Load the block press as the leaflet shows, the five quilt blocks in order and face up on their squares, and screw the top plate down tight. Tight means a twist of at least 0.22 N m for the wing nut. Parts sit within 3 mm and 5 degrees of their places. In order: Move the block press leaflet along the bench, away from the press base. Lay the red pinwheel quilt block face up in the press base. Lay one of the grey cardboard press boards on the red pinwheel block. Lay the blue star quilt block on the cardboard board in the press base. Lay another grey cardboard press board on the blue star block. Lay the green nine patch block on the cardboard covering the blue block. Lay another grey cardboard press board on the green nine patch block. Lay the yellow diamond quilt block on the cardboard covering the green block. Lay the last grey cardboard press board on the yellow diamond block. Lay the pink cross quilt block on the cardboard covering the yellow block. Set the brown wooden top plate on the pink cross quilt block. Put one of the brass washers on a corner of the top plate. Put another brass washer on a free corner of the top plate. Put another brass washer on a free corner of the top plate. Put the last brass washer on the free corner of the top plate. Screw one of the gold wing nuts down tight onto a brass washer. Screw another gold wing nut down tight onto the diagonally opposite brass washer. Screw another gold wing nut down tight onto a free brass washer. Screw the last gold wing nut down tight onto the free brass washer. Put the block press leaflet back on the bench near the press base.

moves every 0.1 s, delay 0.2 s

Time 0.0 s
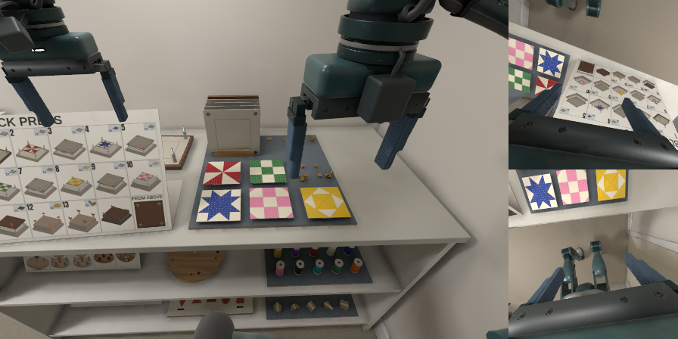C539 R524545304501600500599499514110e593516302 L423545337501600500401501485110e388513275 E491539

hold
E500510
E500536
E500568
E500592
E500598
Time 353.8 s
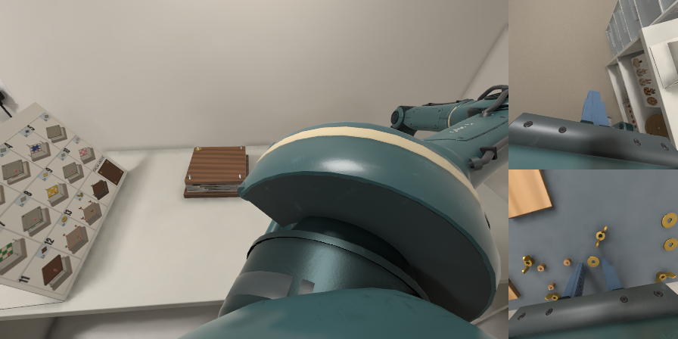C539 R597624385500600501494499600032e585536317 L379580214467593516543500590000e405535130 E436540

hold
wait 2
R499500500
R498501501
hold
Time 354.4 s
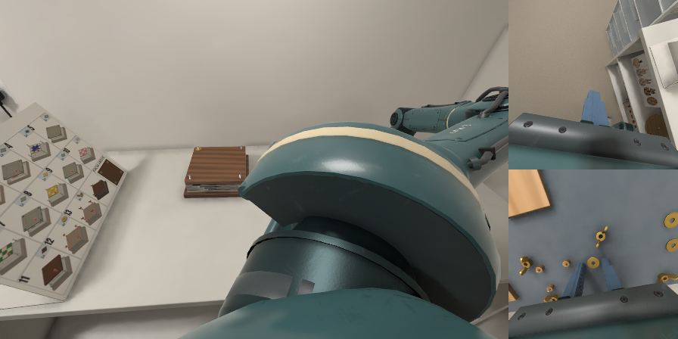C539 R597625385500600501494499600032e585537317 L379580214467593516543500590000e405535130 E436540

R499502500
hold
R501502500
hold
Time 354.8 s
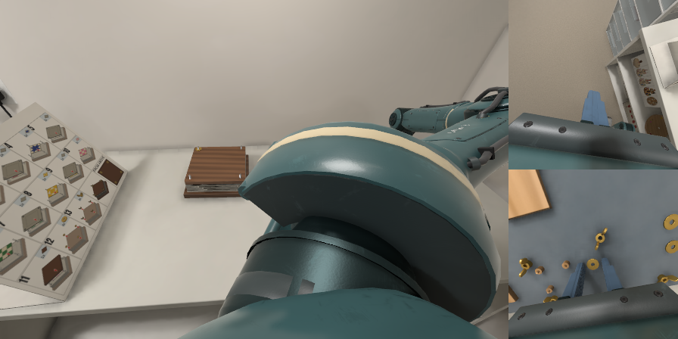C539 R597625385500600501494499600032e585537317 L379580214467593516543500590000e405535130 E436540

R500501500
hold
R500502500
hold
R500500500
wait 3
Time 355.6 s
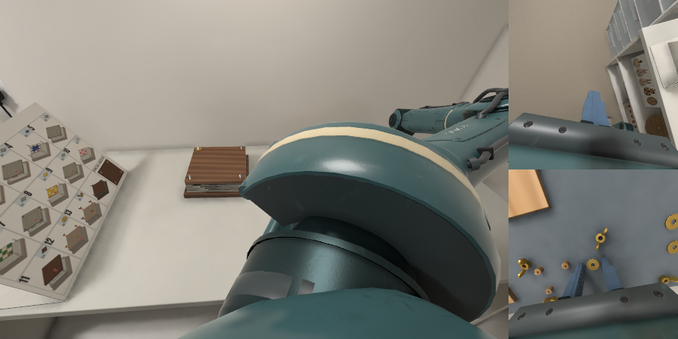C539 R597625385500600501494499600032e585538318 L378580214467593516543500590000e405535130 E436540

hold
hold
R500500500500500500494
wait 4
R500500500500500500494
hold
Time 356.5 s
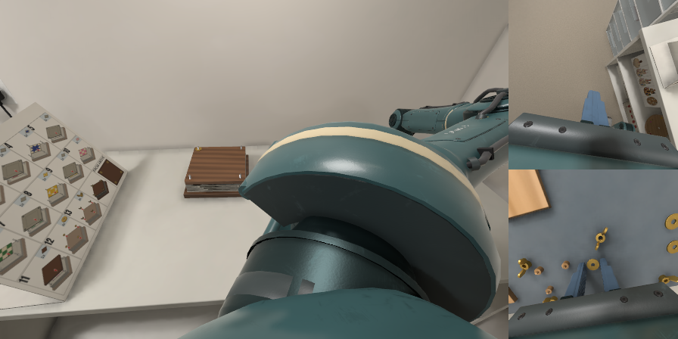C539 R597625385500600501494499600026e585538317 L379580214467593516543500590000e405535130 E436540

R500500500500500500494
hold
hold
hold
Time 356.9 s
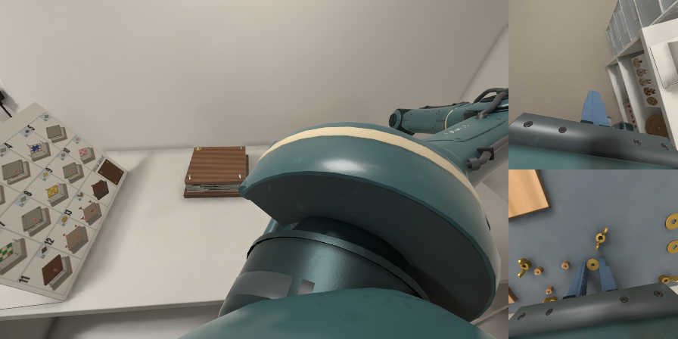C539 R597625385500600501494499600021e585538317 L379580214467593516543500590000e405535130 E436540

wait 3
R500498500
R500494500
R498489500
R496485500
R491480499
R485476498
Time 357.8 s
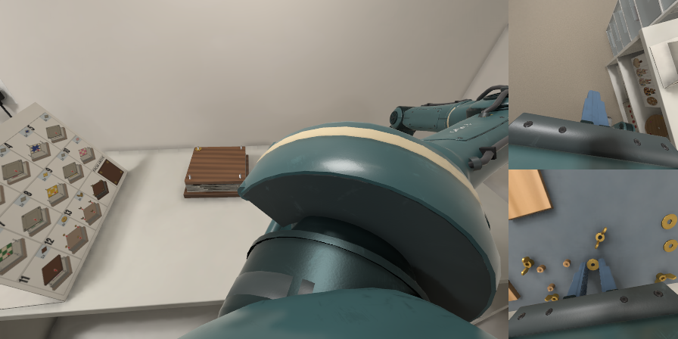C539 R597623385500600501494499600021e585536317 L378580214466593516543500590000e405535130 E436540

R476477497
R468482497
R460487497
R454490497
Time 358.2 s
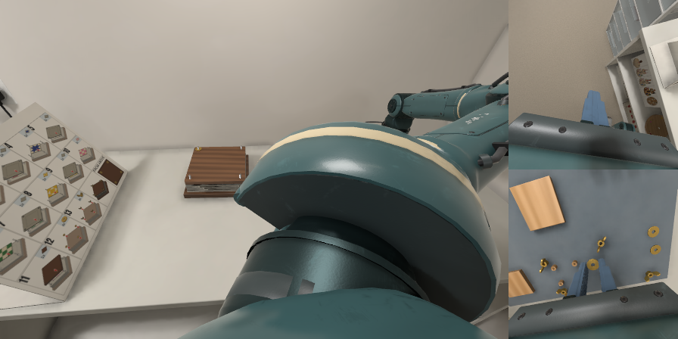C539 R590614384501600501494499600021e586529314 L378580214466593516543500590000e405535130 E436540

R452493496
R451494496
R453495497
R454495497499500500500
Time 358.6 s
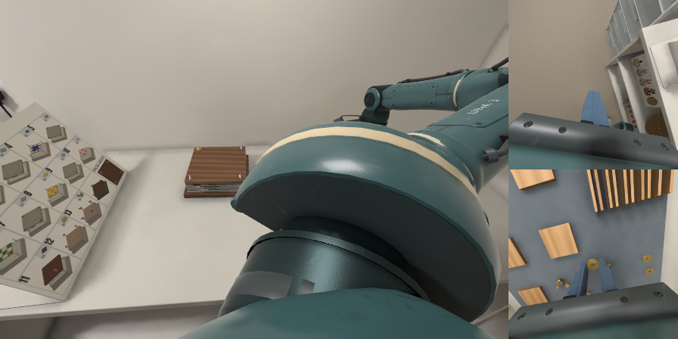C539 R572609383501600501494499600021e585523314 L379580214466593516543500590000e405535130 E436540

R453494496
R452492496
R453493495
R453495495
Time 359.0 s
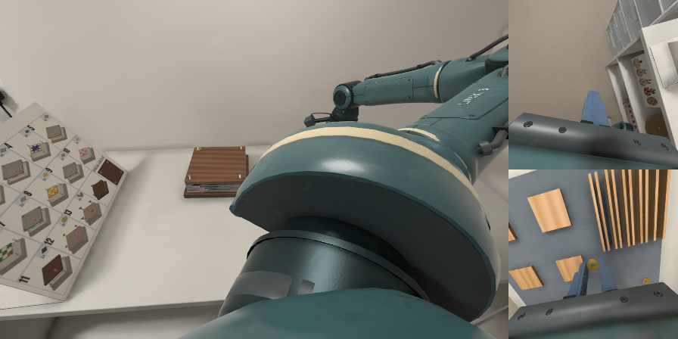C539 R551606381501600500494500600021e581520319 L379580214466593516543500590000e405535130 E436540

R452497496
R449497496
R449499497
R450501497
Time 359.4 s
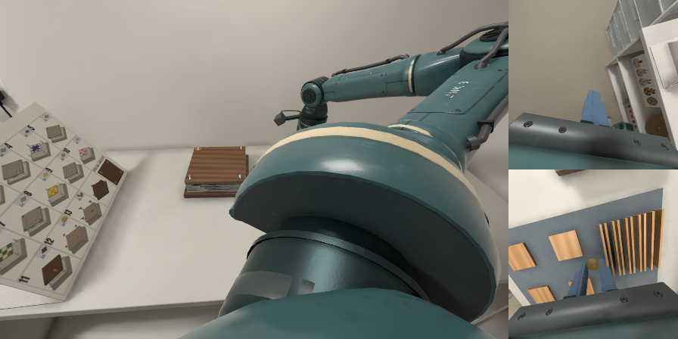C539 R531604379501600500494500600021e576520326 L378580214466593516543500590000e405535130 E436540

R452502497
R454502497
R454501497
R454501498
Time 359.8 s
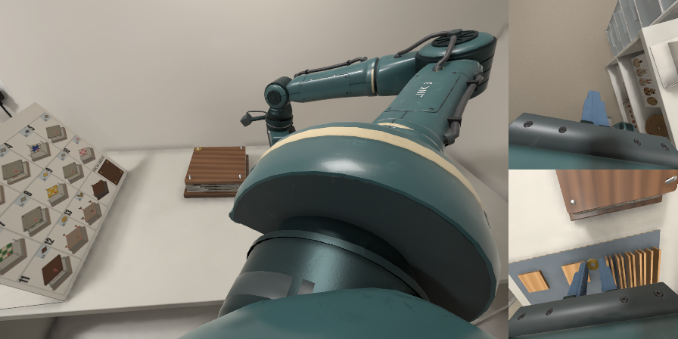C539 R509604378501600500494500600021e568525337 L379580214466593516543500590000e405535130 E436540

R454502498
R454502497
R453501496
R452500496
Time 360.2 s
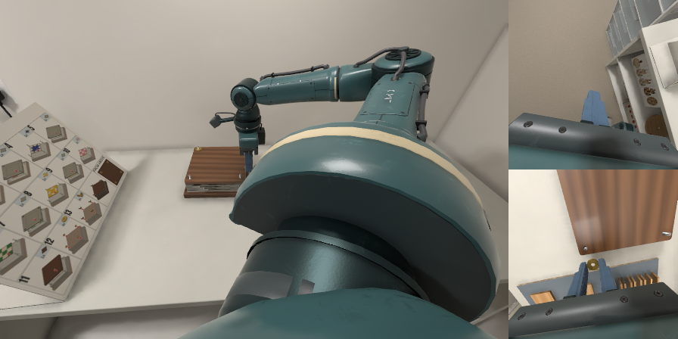C539 R489605377501600500494500600021e557533347 L379580214466593516543500590000e405535130 E436540

R454501497
R457503498
R464504498
R472505498e474508505
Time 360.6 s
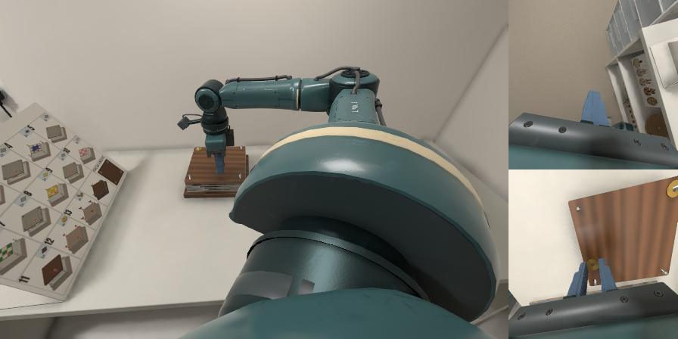C539 R469605375501600500494500600021e541543354 L379580214466593516543500590000e405535130 E436540

R479504498
R484503499
R490503499
R495501500
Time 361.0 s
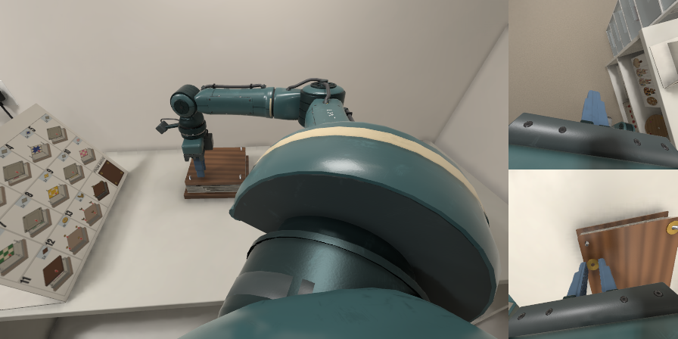C539 R456608374501600500494500600021e529548357 L378581214467593516543500590000e405536130 E436540

hold
hold
R500500499
hold
hold
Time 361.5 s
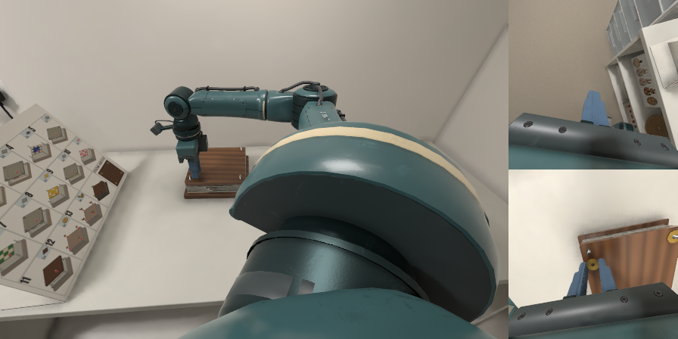C539 R453608374501600500494500600021e527549357 L379581214467593516543500590000e405536130 E436540

R500500500
hold
R498500500
R495500499
R491501499
R489501498
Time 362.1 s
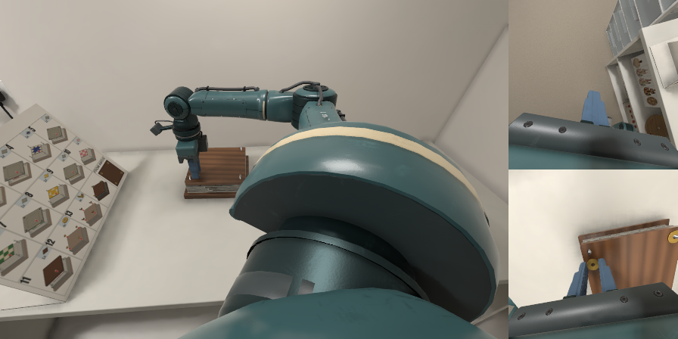C539 R453609374501600500494500600021e527550357 L378581214466593516543500590000e405536130 E436540

R490501498
R493502499
R496501500
hold
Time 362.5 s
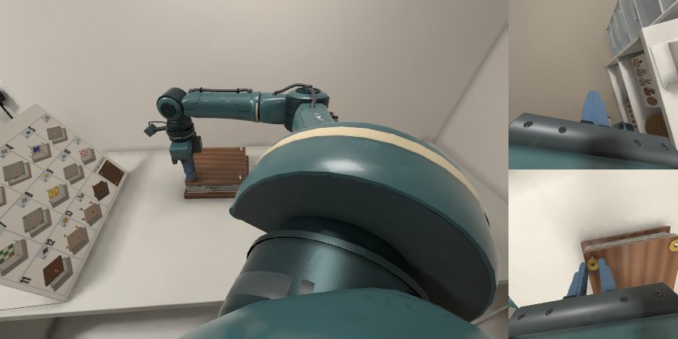C539 R449609373501600500494500600021e523551357 L379581214467593516543500590000e405536130 E436540

R500500499
hold
hold
hold
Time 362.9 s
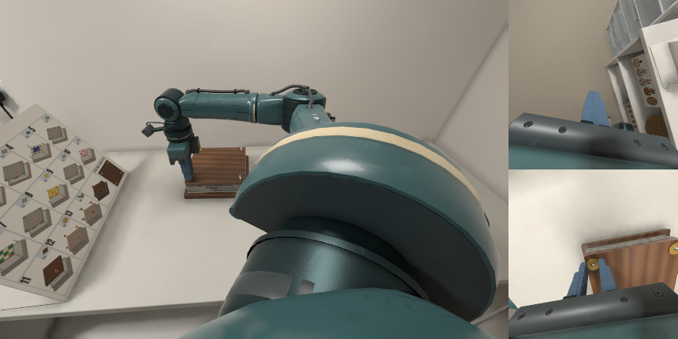C539 R448609373501600500494500600021e522551357 L379581214467593516543500590000e405536130 E436540

hold
R500500501
hold
R500501500
hold
R500502500
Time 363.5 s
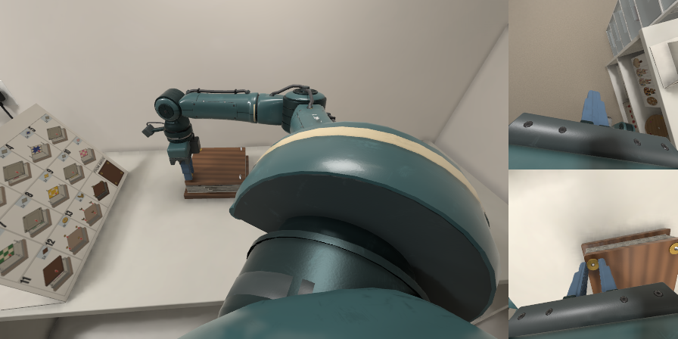C539 R448609373501600500494500600021e522551357 L379581214467593516543500590000e405536130 E436540

hold
R500503500
R500504500
R500504500
R500504500500500500504
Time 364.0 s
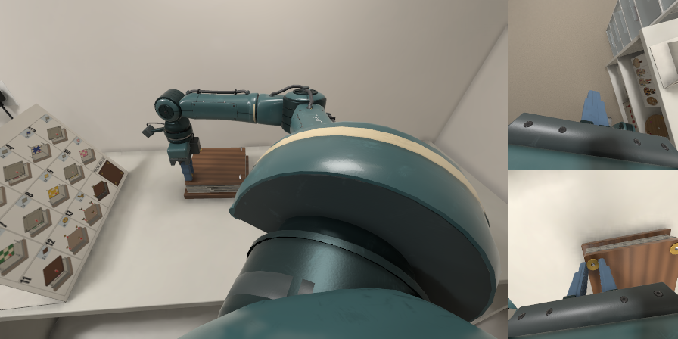C539 R448610373501600500494500600021e522552357 L378581214466593516543500590000e405536130 E436540

hold
R500503500
R499503500
R499503500
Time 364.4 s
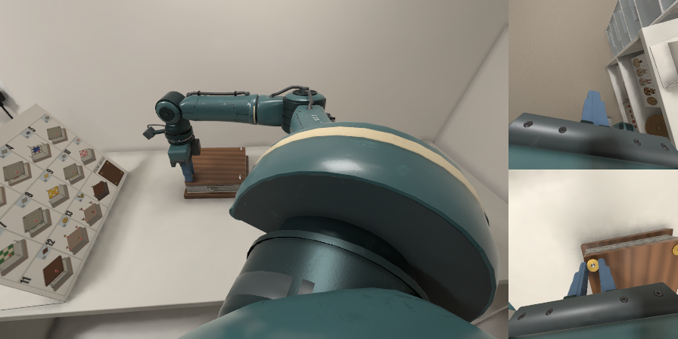C539 R448611373501600501494499600020e522552357 L378581214466593516543500590000e405536130 E436540

R499503500
R499503499
R500504500
R499500500
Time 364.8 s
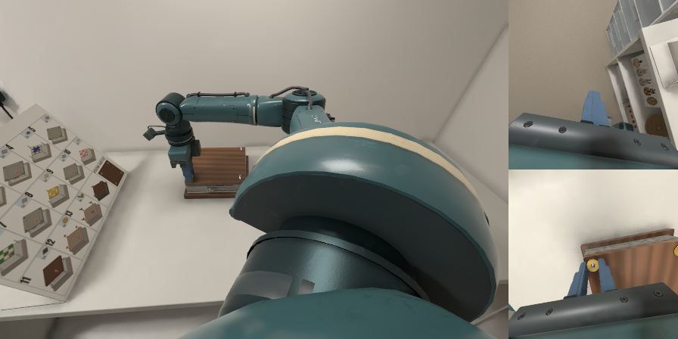C539 R448612373501600501494499600020e522552357 L378581214466593516543500590000e405536130 E436540

hold
hold
hold
hold
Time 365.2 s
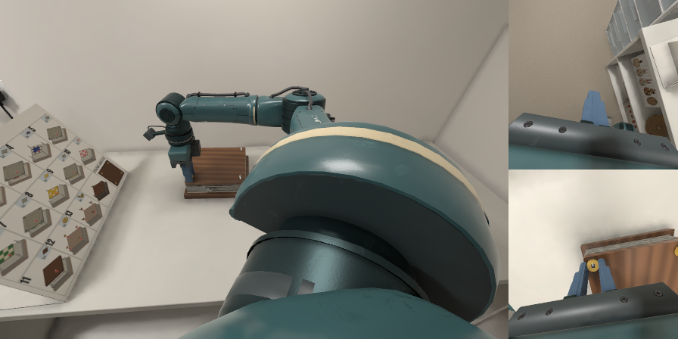C539 R448612373501600500494500600020e522552357 L378581214467593516543500590000e405536130 E436540

hold
R499500499500500500514
R500500499500500500512
hold
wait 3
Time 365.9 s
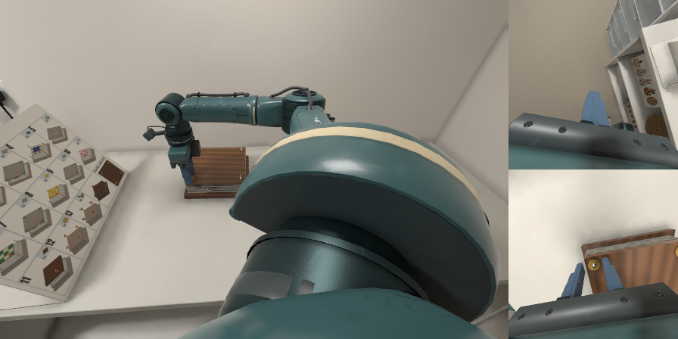C539 R448612373501600501494500600034e522552357 L379581214467593516543500590000e405536130 E436540

hold
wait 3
R500497500
R500493501
R501489501
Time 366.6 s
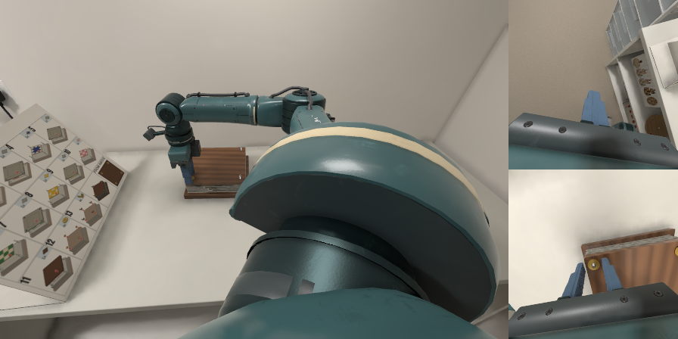C539 R448612373501600500494500600032e522552357 L379581214467593516543500590000e405536130 E436540

R504486502
R513485505
R522486509
R530491512
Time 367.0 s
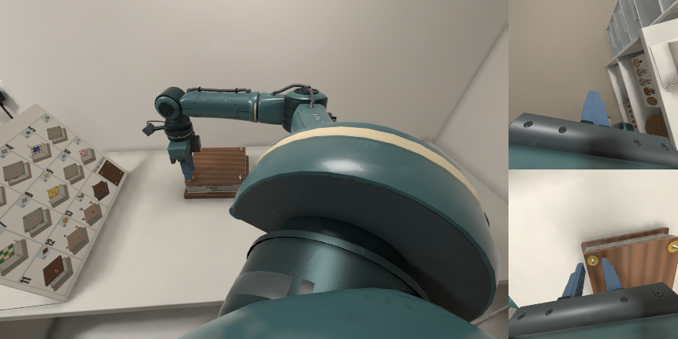C539 R449607373501600501494500600032e523551357 L379581214467593516543500590000e405536130 E436540

R535496514
R540498516
R544499518
R544501517
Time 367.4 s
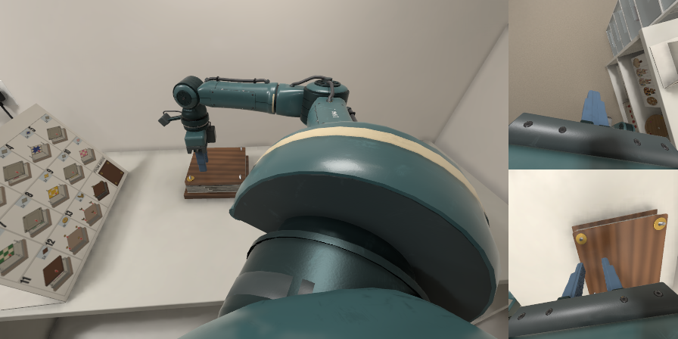C539 R461603378501600501494499600032e533546356 L379581214467593516543500590000e405536130 E436540

R544502516
R544501517
R546501519
R545501518
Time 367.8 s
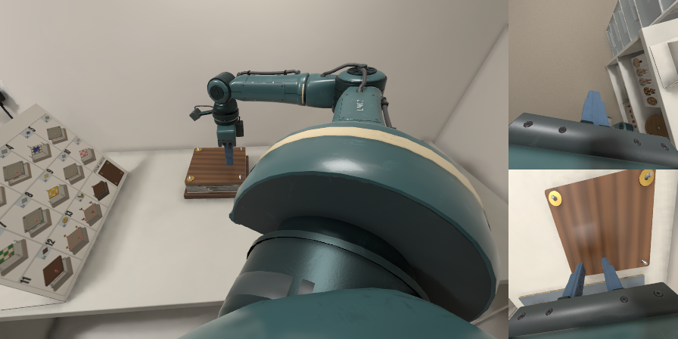C539 R479603385501600501494500600032e547539352 L378581214467593516543500590000e405536130 E436540

R544501517
R544500518
R545501518e516491488
R544501518
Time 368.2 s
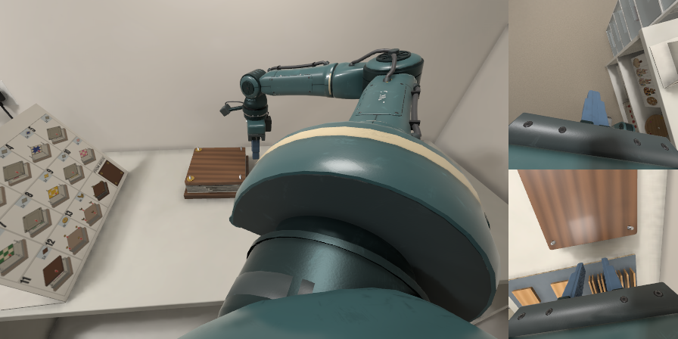C539 R499604393501600500494500600032e557532347 L379581214467593516543500590000e405536130 E436540

R542501517
R544501518501500500500
R545502518
R544503517
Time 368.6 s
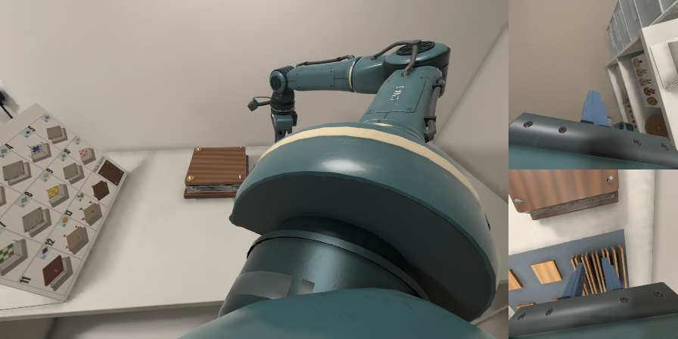C539 R518604401501600500494500600032e562528342 L378580214467593516543500590000e405536130 E436540

R541505516
R539508516
R537510516
R532511514
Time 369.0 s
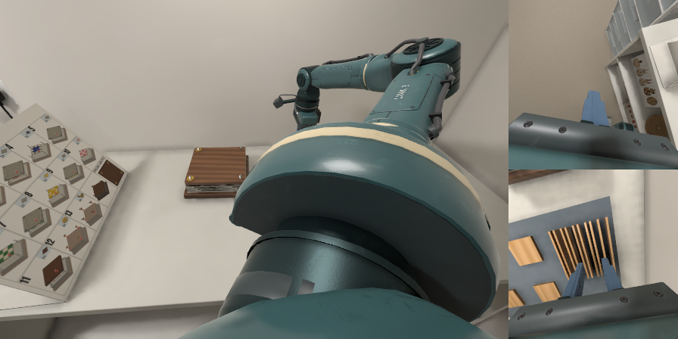C539 R537605408500600501494499600032e564527341 L378580214467593516543500590000e405536130 E436540

R525510511
R518508508
R512505505
R506502502
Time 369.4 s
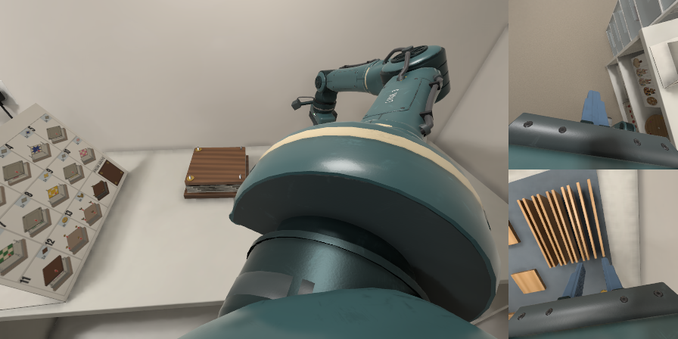C539 R551610414500600501494499600032e562530343 L379580214467593516543500590000e405536130 E436540

hold
hold
B496498500
B486492500
